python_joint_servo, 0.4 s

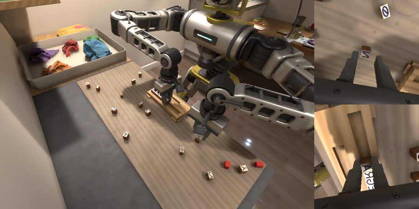R joints 95 12 -99 113 -89 81 10, 314 20 50, 0 1 -100, 100 1 0, 19. L joints 84 65 -84 128 88 -91 -111, 340 234 66, 0 -1 -100, 10 -99 1, 31. Torso joints 327. Base. Camera 640 348 513, -43 -53 -73, -78 62 2
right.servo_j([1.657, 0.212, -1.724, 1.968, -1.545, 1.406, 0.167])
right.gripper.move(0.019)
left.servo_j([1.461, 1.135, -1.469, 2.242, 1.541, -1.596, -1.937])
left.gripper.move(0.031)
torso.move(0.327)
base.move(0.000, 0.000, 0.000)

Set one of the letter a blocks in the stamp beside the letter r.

right.servo_j([1.658, 0.205, -1.726, 1.963, -1.542, 1.414, 0.168])
right.gripper.move(0.034)
